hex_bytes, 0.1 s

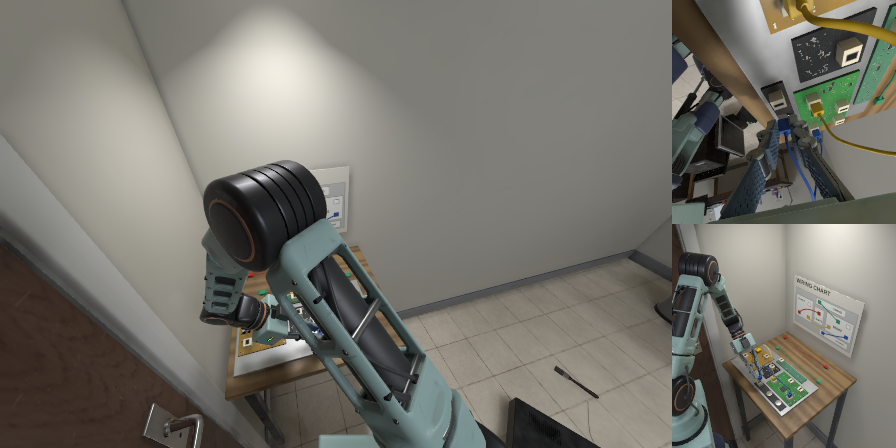R -65 631 328, 63 75 18, -22 -6 97, 17. Base. Camera 718, 0 60 80, 100 0 0

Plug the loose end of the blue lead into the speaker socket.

82F80180980C7BE7B8FFF800800800
